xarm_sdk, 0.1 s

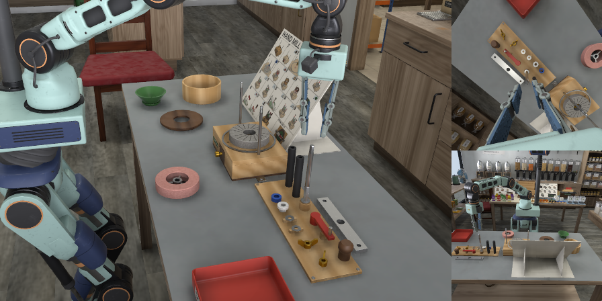R 605 -348 1038, 0 0 -100, -87 49 0, 30. Base. Camera 146 -1240 1521, 24 84 -49, 97 -26 2
arm.set_servo_cartesian([604.5, -348.5, 1037.9, 180.0, 0.0, -119.5])
arm.set_gripper_position(182)
base.move(0.0, 0.0, 0.0)

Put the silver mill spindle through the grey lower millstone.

arm.set_servo_cartesian([604.9, -347.6, 1031.9, 180.0, 0.0, -119.5])
base.move(0.0, 0.1, 0.0)
